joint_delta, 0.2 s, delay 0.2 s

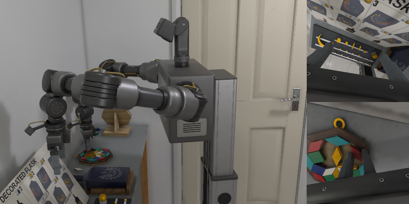R joints 89 44 -114 98 -65 -5 129, 502 -344 37, 0 0 -100, 24 -97 0, 20. L joints 115 37 -108 100 -84 19 151, 532 292 270, 0 0 -100, 0 -100 0, 110. Torso joints 807. Base. Camera 309 1408 814, -9 -95 -29, -99 10 -3

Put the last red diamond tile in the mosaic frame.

R493497500488506499493495 B500500500
